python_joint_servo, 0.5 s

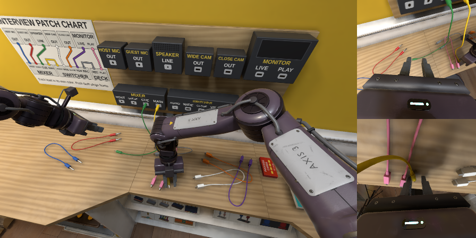R joints 90 -4 -125 71 -63 31 -18, 414 21 16, -34 -2 -94, 7 -100 0, 26. L joints 80 77 -75 108 -60 1 87, 550 294 226, 47 -33 -82, -57 -82 0, 28. Torso joints 746. Base. Head -2 44. Camera 138 0 660, 72 -3 -70, -4 -100 0
right.servo_j([1.577, -0.068, -2.182, 1.231, -1.093, 0.533, -0.322])
right.gripper.move(0.026)
left.servo_j([1.395, 1.337, -1.314, 1.889, -1.055, 0.021, 1.514])
left.gripper.move(0.028)
torso.move(0.746)
base.move(0.000, 0.000, 0.000)
head.move(-0.042, 0.768)

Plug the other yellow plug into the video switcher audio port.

right.servo_j([1.574, -0.105, -2.196, 1.177, -1.107, 0.572, -0.343])
